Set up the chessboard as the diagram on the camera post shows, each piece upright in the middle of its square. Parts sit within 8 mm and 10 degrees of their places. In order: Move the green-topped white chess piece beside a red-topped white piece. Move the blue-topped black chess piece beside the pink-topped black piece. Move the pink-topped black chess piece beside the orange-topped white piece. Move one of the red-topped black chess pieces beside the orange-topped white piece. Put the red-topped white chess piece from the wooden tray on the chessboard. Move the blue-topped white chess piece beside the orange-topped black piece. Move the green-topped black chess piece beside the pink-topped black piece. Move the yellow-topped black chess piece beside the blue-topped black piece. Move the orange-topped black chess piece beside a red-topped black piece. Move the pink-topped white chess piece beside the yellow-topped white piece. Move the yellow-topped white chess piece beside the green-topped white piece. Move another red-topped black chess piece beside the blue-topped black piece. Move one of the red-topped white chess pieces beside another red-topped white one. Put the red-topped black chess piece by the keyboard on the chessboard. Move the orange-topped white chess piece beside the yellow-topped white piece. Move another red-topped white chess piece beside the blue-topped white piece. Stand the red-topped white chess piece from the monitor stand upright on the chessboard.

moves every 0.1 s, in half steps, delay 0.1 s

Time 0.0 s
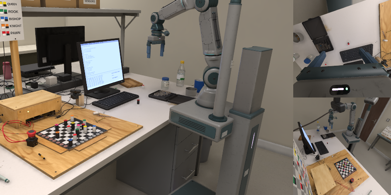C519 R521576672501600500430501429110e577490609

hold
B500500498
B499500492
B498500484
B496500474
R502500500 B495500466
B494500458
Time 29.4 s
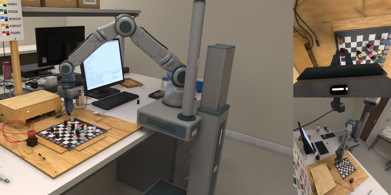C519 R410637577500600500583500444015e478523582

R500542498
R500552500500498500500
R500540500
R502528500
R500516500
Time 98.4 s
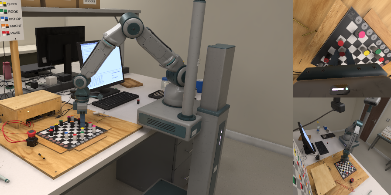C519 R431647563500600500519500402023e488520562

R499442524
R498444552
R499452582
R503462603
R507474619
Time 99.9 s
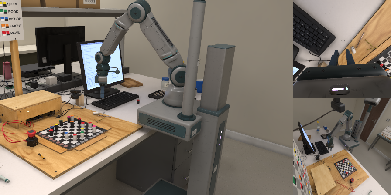C519 R448632635500600500519500402023e495506603

R572498595
R579500587e523492545
R581500584
R584500578
R587500572502500500500
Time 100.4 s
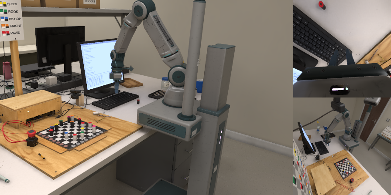C519 R468632657500600500519500402023e502503616

R591506565
R592512559
R589526552
R582542543
R567562532
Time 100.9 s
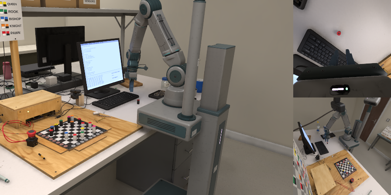C519 R490635672500600500520500402023e509503629

R550570522
R529550511
hold
hold
hold
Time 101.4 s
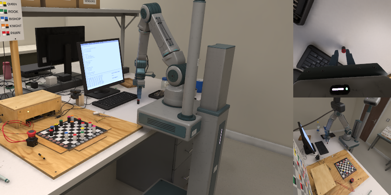C519 R499646676500600500520500402023e509508639

hold
R496506496500502500509
R495512489
R495524491
R498530496
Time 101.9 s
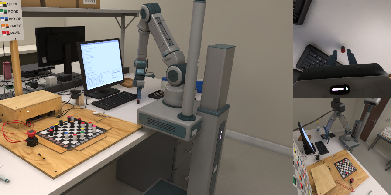C519 R498648675500600500519500402032e508509640

R500530500
R500524500
R500512500
hold
hold
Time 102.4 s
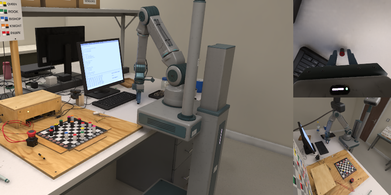C519 R498654675500600500519500402032e507513644

R500500500500500500468
hold
hold
hold
R500498500
R500486500
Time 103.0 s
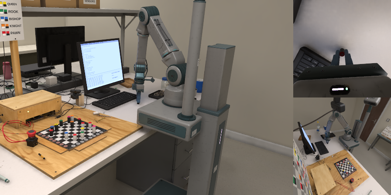C519 R498653675500600500519500402015e507512644

R500470500e499482470
R500452500e503472456
R498438496e510464447
R486422480500496498500e518454428
R470414458500492498500e524450412
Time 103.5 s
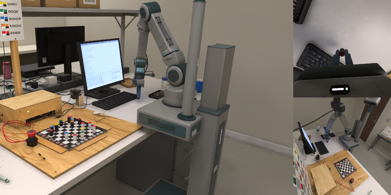C519 R497638672500600500520500402015e509505632

R453424434500488500500e520456408
R441444419500486500500e515466417
R430468406500486500500e504480430
R421484397500484500500e495490439
R420494390498482500500e488496444
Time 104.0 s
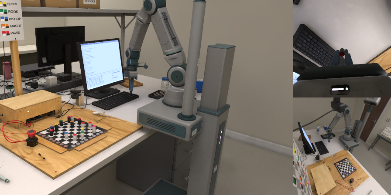C519 R482628653500600501531501405015e512497612

R420498390498482500500
R419500392498482500500
R419500392500482500500
R419502392500482500500
R419500392498482502500
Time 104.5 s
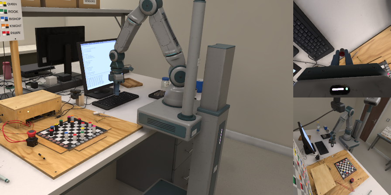C519 R461628626501600501546501411015e507498599

R421500393498482502500
R421500393498484500500e470520446
R422500391500484500500
R419500392500482500500
R421500395500482502500
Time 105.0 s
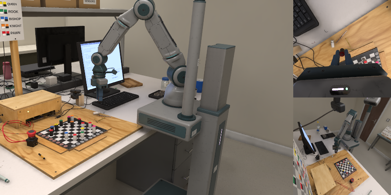C519 R441628598501600501559500419015e499504586

R421502395498482502500
R421504393498482500500
R421506395500484500500e459546449
R426516401500484502500e457550449
R434526410500486502500e457554455
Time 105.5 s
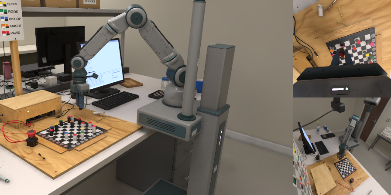C519 R421630572500600501570500429015e489514574

R446540428498488500500e458556465
R460548445498492500500
R479534470500494502500
R493512489500498502500
hold
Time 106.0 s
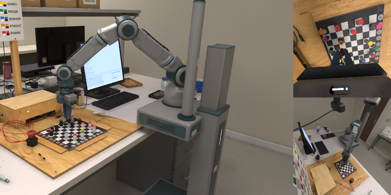C519 R412638560500600501575500434015e481525568

hold
hold
R500500500
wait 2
R502502500
R504508498
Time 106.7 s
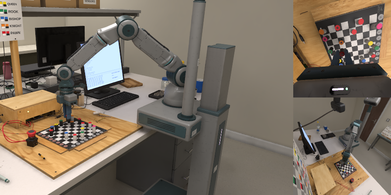C519 R412638560500600500575500434015e481525568

R504524498
R502540500
R500544502
R500538500
R500526500
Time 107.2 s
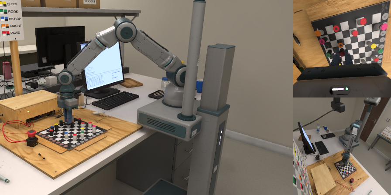C519 R413645560500600500575500434015e478529568

R500516500
R500506500
R500502500
hold
hold
R500500500500500500510
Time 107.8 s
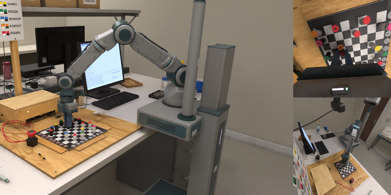C519 R413648560500600500575500434015e477530567

R500500500500500500508
hold
hold
R500488500
R500464500
R500452514500498500500
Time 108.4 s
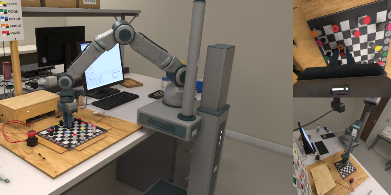C519 R413646560500600500575500434023e478528568

R500456536500494500500
R497474566500490500500
R496488590500486500500
R498502594500484500500
R497512582500486500500
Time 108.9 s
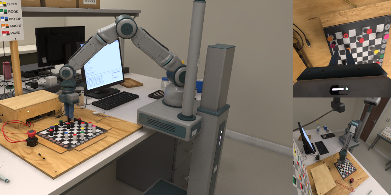C519 R413639574500600500580500440023e479523578

R498516554500492500500
R499510524500496500500
hold
hold
hold
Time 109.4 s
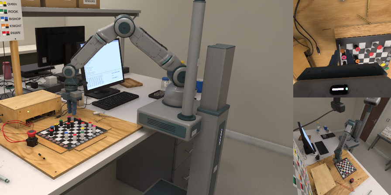C519 R412642583500600500583500444023e478524582

hold
R500512500
R500526500
R500532500e489516491
R500524500
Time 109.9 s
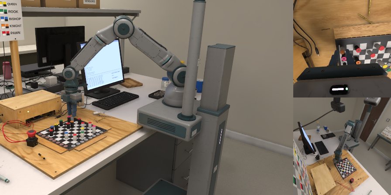C519 R412646583500600500583500444023e476526582

R502512500
R500504500
hold
hold
hold
R502500500500500500477
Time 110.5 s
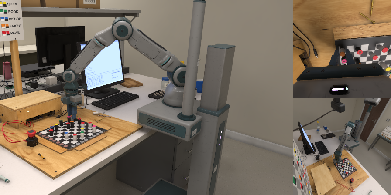C519 R412647583500600500583500444023e475527581

hold
R500500500
hold
R500492500
R500480500
R500462500
